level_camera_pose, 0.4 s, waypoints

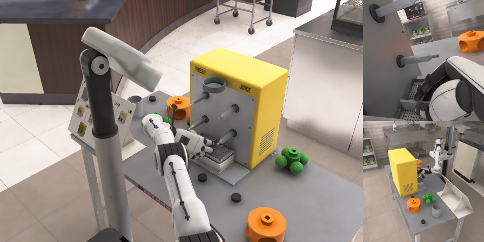R 117 1037 1343, 59 62 51, 67 -2 -75, 1, tips 21 54 177, 34 75 178, 9 77 178, -15 61 79, -31 59 72. Base. Camera 1135, -1 56 83, 100 1 0
R529759586559562551567498425001t500500500i500500500m500500500r500500500l500500500 B500500500

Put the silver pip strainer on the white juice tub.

R529761585558564550567498425000t502514496i498492497m499494497l501500500
